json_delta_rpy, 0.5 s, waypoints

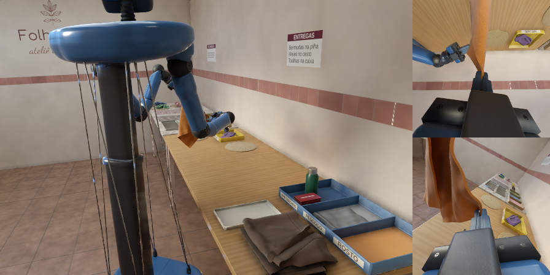R 667 -135 287, 58 78 -22, 74 -40 54, 3. L 611 13 476, 43 -59 -69, 87 47 15, 3. Base. Camera -1156 -808 720, 90 35 -28, 35 -94 -4

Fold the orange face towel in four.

{"right": {"position": {"x": 7.1, "y": -9.3, "z": 28.2}, "rotation": {"roll": -11.1, "pitch": -4.0, "yaw": 3.4}, "grip": 0.01}, "left": {"position": {"x": -24.3, "y": 13.9, "z": -3.9}, "rotation": {"roll": -2.9, "pitch": -9.0, "yaw": -3.8}, "grip": 0.00}, "base": {"forward": 0.1, "left": 0.0, "turn_left": 0.0}}
